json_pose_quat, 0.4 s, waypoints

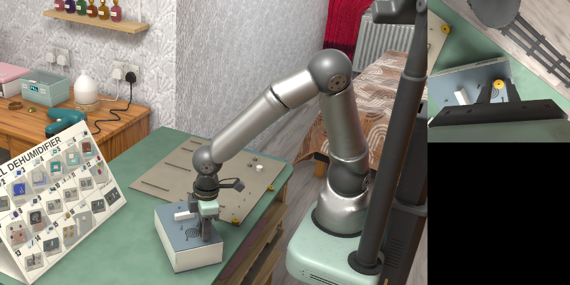R 342 286 100, 0 0 -100, -67 74 0, 30. Base. Camera -121 1188 921, 39 -79 -47, -88 -47 5
{"arm": {"position": [0.342, 0.286, 0.100], "rotation": [0.000, -0.358, 0.934, 0.001], "gripper": 0.030}, "base": [0.000, 0.000, 0.000]}

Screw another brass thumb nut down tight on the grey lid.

{"arm": {"position": [0.349, 0.273, 0.125], "rotation": [0.000, -0.409, 0.913, 0.001]}}
